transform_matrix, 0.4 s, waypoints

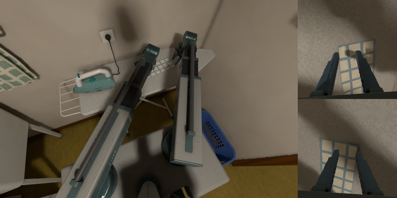R 605 -460 933, 29 4 -95, -95 -11 -30, 36. L 579 -227 933, 29 3 -96, 95 11 29, 36. Camera 23 -26 1605, 45 -18 -87, -36 -93 0
right matrix: 0.113 -0.949 0.294 0.605 -0.994 -0.106 0.041 -0.460 -0.007 -0.297 -0.955 0.933; gripper: 0.036
left matrix: -0.110 0.951 0.290 0.579 0.994 0.107 0.027 -0.227 -0.005 0.291 -0.957 0.933; gripper: 0.036

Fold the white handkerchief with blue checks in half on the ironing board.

right matrix: 0.113 -0.951 0.286 0.605 -0.994 -0.106 0.039 -0.461 -0.007 -0.289 -0.957 0.980
left matrix: -0.110 0.952 0.284 0.579 0.994 0.107 0.026 -0.228 -0.006 0.285 -0.958 0.980
